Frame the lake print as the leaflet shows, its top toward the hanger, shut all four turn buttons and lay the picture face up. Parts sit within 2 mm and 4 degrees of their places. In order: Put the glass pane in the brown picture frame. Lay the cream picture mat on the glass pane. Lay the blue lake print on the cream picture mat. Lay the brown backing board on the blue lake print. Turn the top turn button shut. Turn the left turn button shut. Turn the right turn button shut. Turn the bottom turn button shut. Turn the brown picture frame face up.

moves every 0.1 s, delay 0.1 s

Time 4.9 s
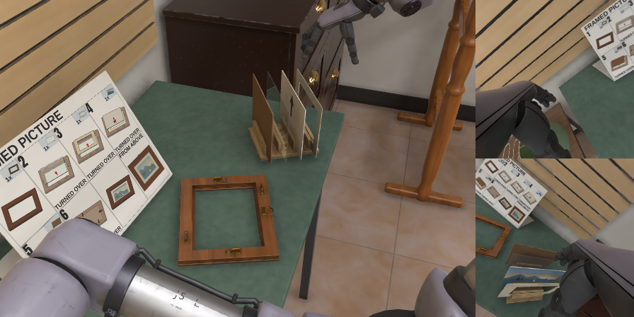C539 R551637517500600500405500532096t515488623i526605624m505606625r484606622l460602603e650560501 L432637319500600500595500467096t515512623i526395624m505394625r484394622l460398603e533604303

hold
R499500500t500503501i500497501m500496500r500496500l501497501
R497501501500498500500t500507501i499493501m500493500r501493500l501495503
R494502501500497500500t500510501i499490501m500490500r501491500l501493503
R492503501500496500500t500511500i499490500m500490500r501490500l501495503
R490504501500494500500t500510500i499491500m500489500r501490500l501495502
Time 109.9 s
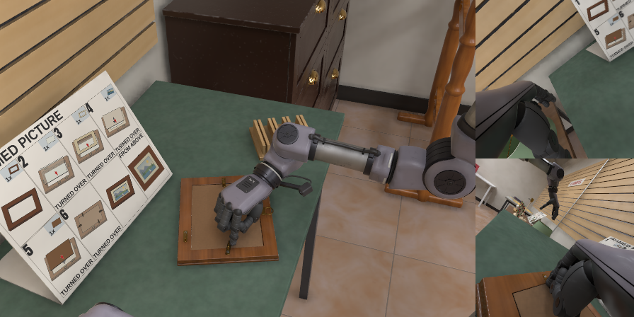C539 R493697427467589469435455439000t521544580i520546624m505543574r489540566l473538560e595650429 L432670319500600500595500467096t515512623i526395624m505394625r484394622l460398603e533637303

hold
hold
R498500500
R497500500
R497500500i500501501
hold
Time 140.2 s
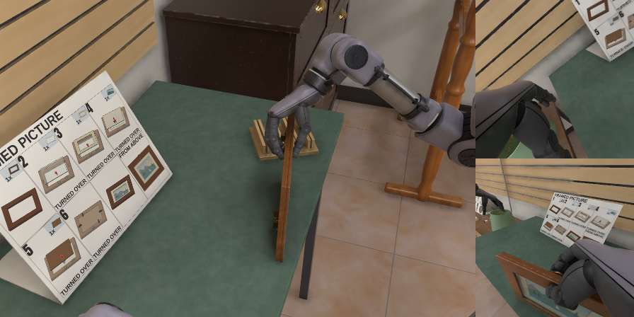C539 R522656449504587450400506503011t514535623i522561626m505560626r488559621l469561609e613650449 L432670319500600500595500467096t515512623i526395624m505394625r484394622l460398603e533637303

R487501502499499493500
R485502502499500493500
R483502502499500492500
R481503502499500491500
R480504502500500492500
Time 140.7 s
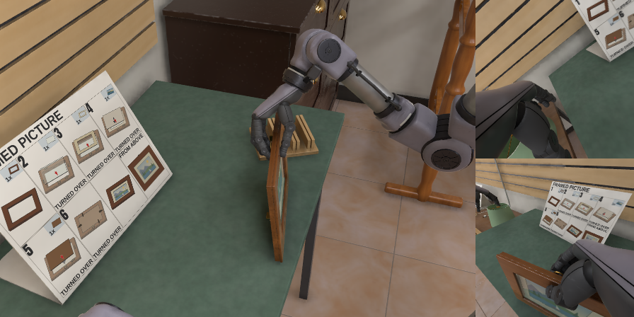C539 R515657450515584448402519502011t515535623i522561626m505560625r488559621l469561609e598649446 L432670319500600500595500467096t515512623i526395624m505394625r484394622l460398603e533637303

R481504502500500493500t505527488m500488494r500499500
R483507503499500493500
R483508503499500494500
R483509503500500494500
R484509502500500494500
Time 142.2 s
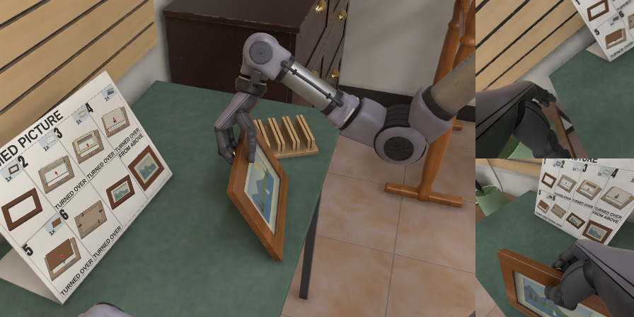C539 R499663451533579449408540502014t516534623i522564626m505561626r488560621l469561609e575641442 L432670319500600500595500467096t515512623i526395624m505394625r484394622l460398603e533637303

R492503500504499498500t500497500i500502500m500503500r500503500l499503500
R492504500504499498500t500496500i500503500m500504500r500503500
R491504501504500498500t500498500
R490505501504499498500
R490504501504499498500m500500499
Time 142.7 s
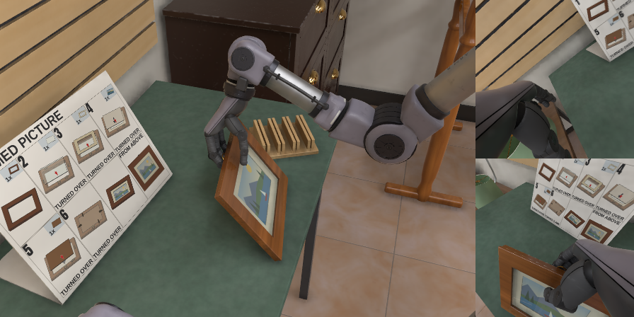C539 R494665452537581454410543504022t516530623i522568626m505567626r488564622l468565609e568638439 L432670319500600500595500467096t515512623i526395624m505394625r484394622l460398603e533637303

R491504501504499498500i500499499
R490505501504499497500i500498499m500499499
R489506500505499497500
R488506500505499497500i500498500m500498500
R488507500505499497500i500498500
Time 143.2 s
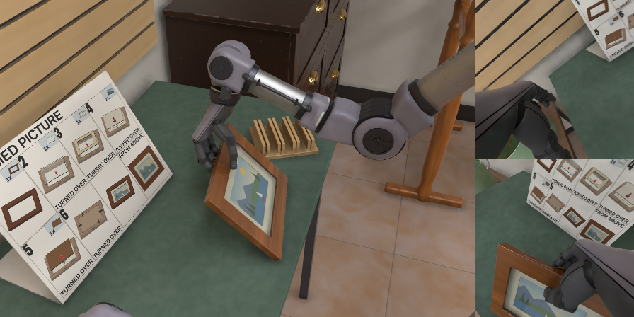C539 R489669452543582461413548505022t516531623i522568625m505567625r488564621l468565609e562633437 L432670319500600500595500467096t515512623i526395624m505394625r484394622l460398603e533637303

R489508501505500498500i500498500m500497499
R489508501505500498500m500496499
R490509500505499497500
R492508500504499497500
R495505500503499499500m500497499
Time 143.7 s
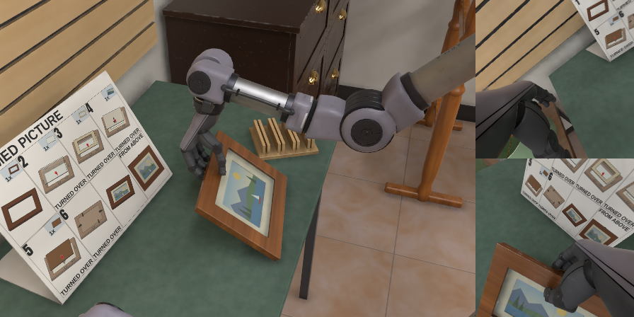C539 R483673453548582469415553508020t516531623i522566625m505566626r488564621l468565609e555628435 L432670319500600500595500467096t515512623i526395624m505394625r484394622l460398603e533637303

hold
Ri500501500
hold
R500501500t500498500m500498498r500502500l500501500
R497504500t499498500l500502500
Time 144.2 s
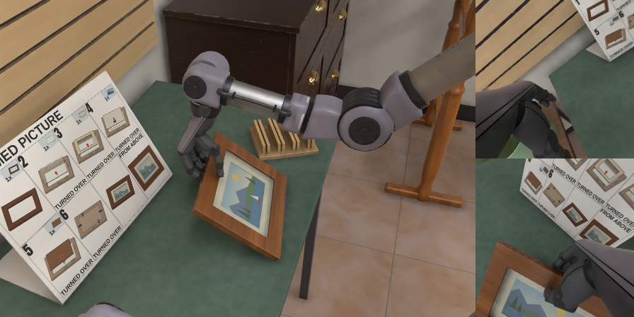C539 R483674453548583471415553509021t516531623i522567625m505566626r488564621l468565609e554626435 L432670319500600500595500467096t515512623i526395624m505394625r484394622l460398603e533637303

R495508500t499496501i500501500m500500499r500504500l499503501
R494510500m500500499
R493511500t499497501i500502500m500500499r500503500l499503500
R494511501t500497500m500500499r500502500
R495510502t500498500
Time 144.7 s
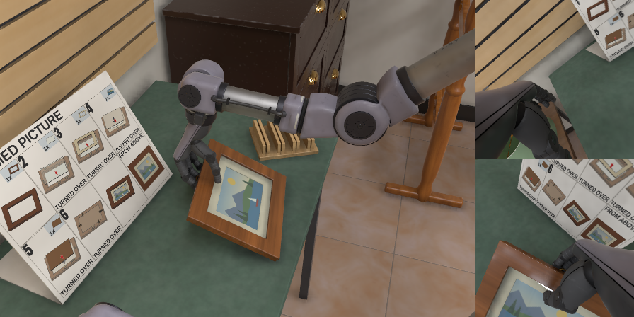C539 R480680453549582471416553509028t515526624i522569626m505569625r487569621l467569609e552624436 L432670319500600500595500467096t515512623i526395624m505394625r484394622l460398603e533637303

R496509502t500497500i500503500m500502499r500503500l499503500
R496509502t500498500i500502499m500501499r500502500l500502500
R496509502t500496500i500504500m500504500r500504500l499504500
R497508502t500498500i500502500m500502500r500502500
R497509502t500496500i500504500m500505500r500504500l499504500
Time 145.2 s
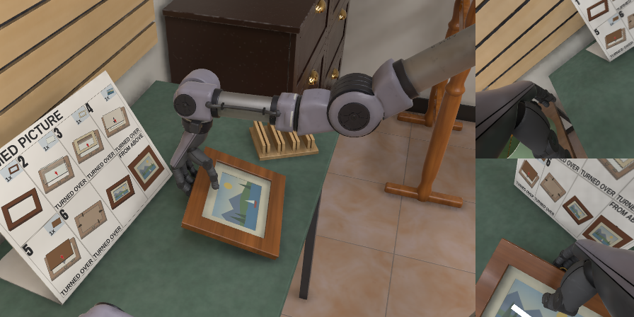C539 R478685454549582471416553509036t515522624i523573625m505572624r487573621l466575609e549621437 L432670319500600500595500467096t515512623i526395624m505394625r484394622l460398603e533637303

R497509502t500498500i500501500m500502501r500502500l500502500
R498508501t500496500i500504500m500504501r500504500l499503500
R498508501t500498500i500502500m500501501r500502500l500501500
R498507500t500495500i500504500m500504500r500504500l499503500
R498506500t500498500i500501500m500501500r500501500l500501500
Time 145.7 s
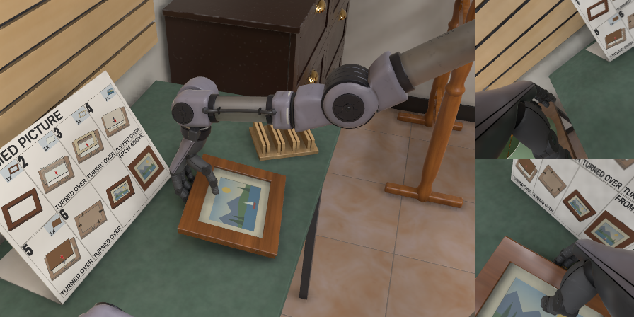C539 R477690454549582471416553509045t515518624i523578625m505577626r487577622l465580609e546617439 L432670319500600500595500467096t515512623i526395624m505394625r484394622l460398603e533637303

R499506500t500495500i500504500m500504500r500504500l499503500
R499506500t500498500i500502500m500501500r500502500l500500501
R499505500t500496500i500504500m500504500r500504500l500502500
R500505499
R500504500
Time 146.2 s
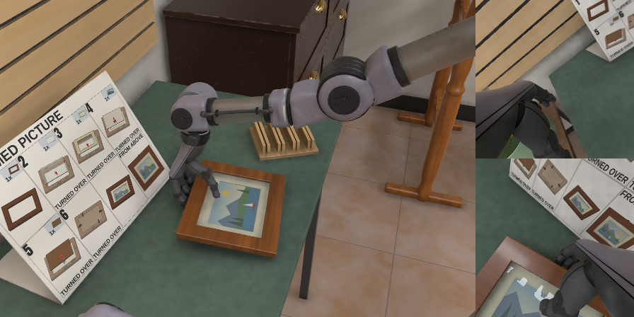C539 R476693454549582471416553509056t515512624i524584626m505581625r486582622l464585609e544614440 L432670319500600500595500467096t515512623i526395624m505394625r484394622l460398603e533637303

R499503500l500498501
R499501501
Ri500499500l501497501
Ri500498500
hold
Rl501497500
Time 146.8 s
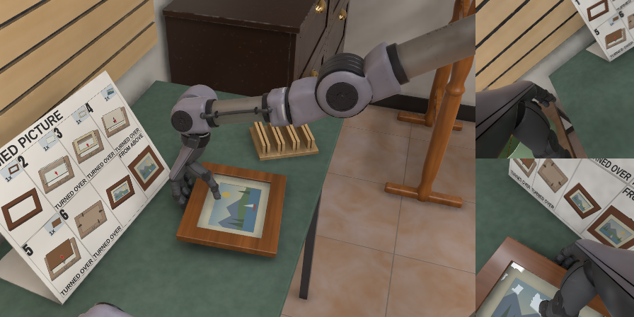C539 R476694454548582471415553509058t515511624i524584625m505583625r486583622l464585610e543612440 L432670319500600500595500467096t515512623i526395624m505394625r484394622l460398603e533637303

R500501500t500499500m500501500r500501500l500498500
R500502500501500500500
R500503501502499501500t500498500i500500499m500502500r500502500l500500501
R500503500503499502500t500498500i500501500r500502500
R500502499504498502500i500501500l500501500
R500501499504498503500t500497500i500502500m500502500r500502500l500502499
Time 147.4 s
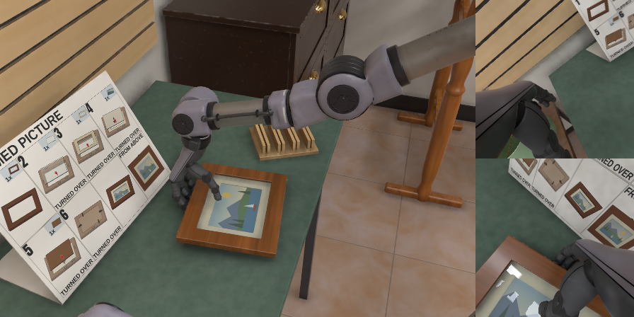C539 R476695455548584473415551509061t515509624i524585625m505585625r486585622l464585610e544614439 L432670319500600500595500467096t515512623i526395624m505394625r484394622l460398603e533637303

R499500500504498503500t500498500i500501500
R499500500505498503500t500497500i500503500m500503500r500503500l500501500
R497499501505498503500i500501500r500502500l500502500
R497499500504498503500t500497500i500503500m500503499r500503500l499503500
R497500500504498503500i500501500l500501500
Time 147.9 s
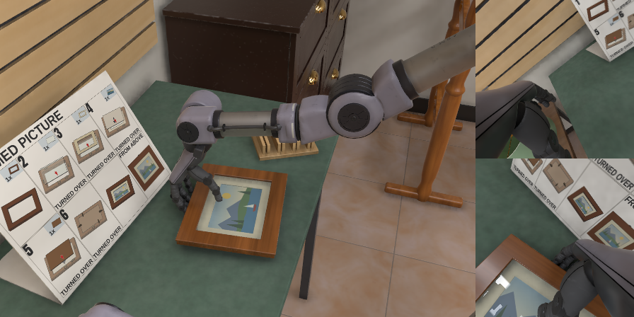C539 R475696455544588483412546510068t515506624i524588625m505590626r486588622l464587609e548620435 L432670319500600500595500467096t515512623i526395624m505394625r484394622l460398603e533637303

R498501500504498503500t501497500i500502500m500502500r500503500l499502499
R497500500503499503500
R496500501502499503500t500497500i500503500m500502500r500503500l499504499
R497500501502499503500
R498499500m500501500
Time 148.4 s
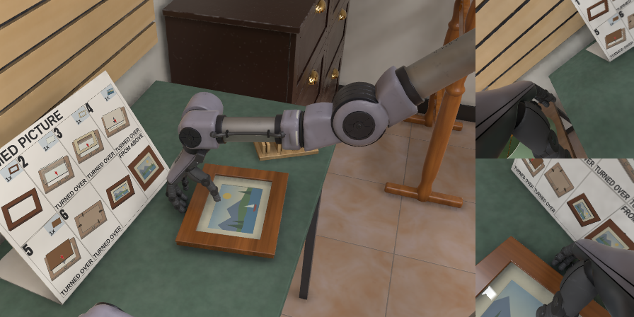C539 R473696455539591489409540510074t515502624i525591625m505592625r485591622l463589609e550623433 L432670319500600500595500467096t515512623i526395624m505394625r484394622l460398603e533637303

hold
hold
R500500500
Rt500499500i500501500m500501500r500501500l500501500
R500495500501500501500
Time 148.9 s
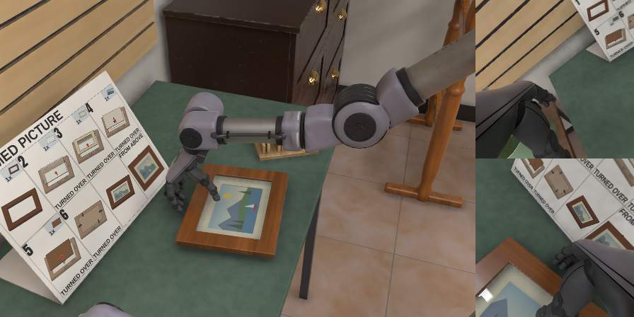C539 R473696455538592490408538510077t515501624i525593625m505593625r485593622l462592608e551623433 L432670319500600500595500467096t515512623i526395624m505394625r484394622l460398603e533637303

R500490500502499502500t500499500i500501500r500501500
R502485500502499503500t500497500i500502500m500502500r500503500l500502499
R503480501501500505500t500499500i500501500m500501500r500502500l500502499
R506476504502501507500t500496500i500504500m500504500r500504500l499504498
R509472507503501508500t500499500i500502500m500502500r500501500l499503499
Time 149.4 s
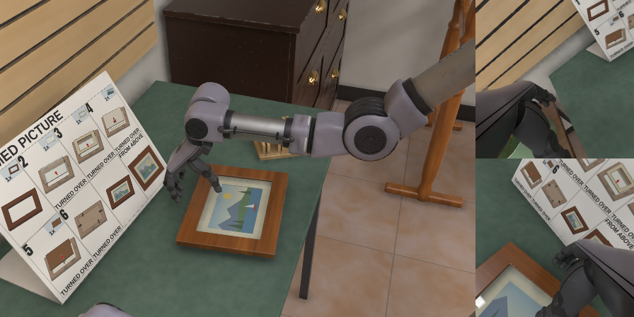C539 R473688456531595493406531510082t515498624i525595625m505595625r485596622l463592608e555628430 L432670319500600500595500467096t515512623i526395624m505394625r484394622l460398603e533637303

R512471511503502508500t500496500i500504500m500504500r500504500l499506497
R514470515503503508500t500499500i500501500m500502500r500501500l499504498
R516472521503504508500t500496500i500504500m500504500r500504500l499505498
R518475526502505508500t501499500i500501500m500502500r500502500l499504498
R519478530501505507500t501496499i500503500m500504500r500505500l499506497
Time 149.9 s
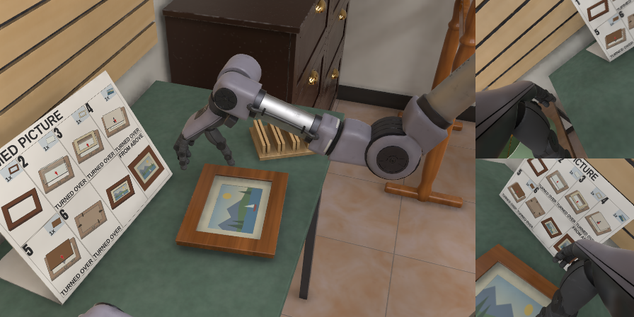C539 R480672464514599498403514517092t514493624i525601625m505600625r484600622l462596606e566637427 L432670319500600500595500467096t515512623i526395624m505394625r484394622l460398603e533637303

R520480533501506506500t500495499i500505499m500506500r499506500l499506497
R521484534501506506500t500495499
R520489533501505505500
R518492530501505504500
R515494526501505503500
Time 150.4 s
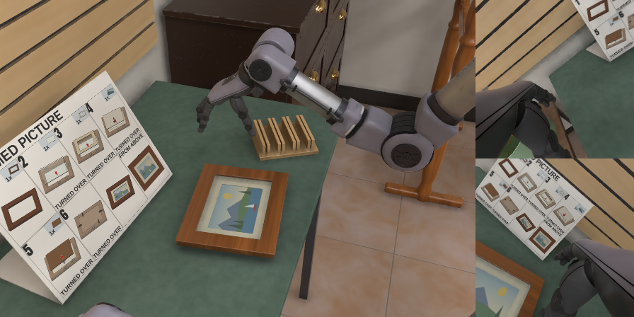C539 R491663482502600499404503528096t515488623i526606624m505606625r484607622l460602603e577643440 L432670319500600500595500467096t515512623i526395624m505394625r484394622l460398603e533637303

R511497519501504501500
R506498513
R502499507500501500500
R501500503
hold
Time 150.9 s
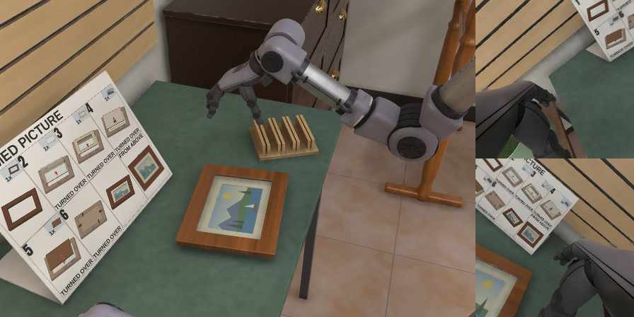C539 R495661490500600500405500532096t515488623i526606624m505606625r484607622l460602603e583644448 L432670319500600500595500467096t515512623i526395624m505394625r484394622l460398603e533637303

hold
hold
hold
hold
hold
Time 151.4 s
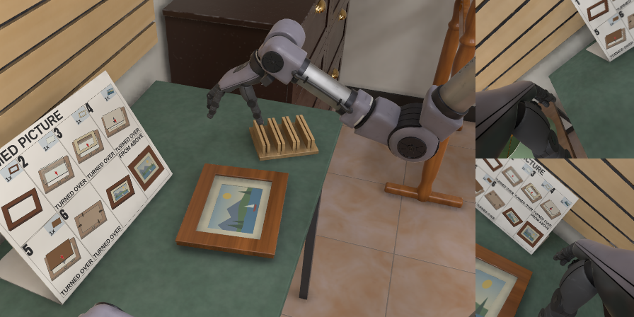C539 R495662490500600500405500532096t515488623i526606624m505606625r484607622l460602603e583644448 L432670319500600500595500467096t515512623i526395624m505394625r484394622l460398603e533637303

hold
hold
hold
hold
hold
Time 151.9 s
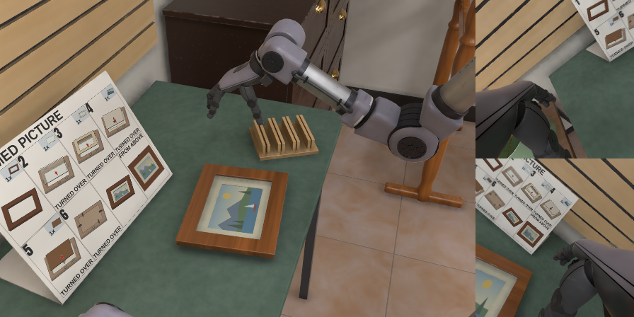C539 R495662490500600500405500532096t515488623i526606624m505606625r484607622l460602603e583644448 L432670319500600500595500467096t515512623i526395624m505394625r484394622l460398603e533637303

done
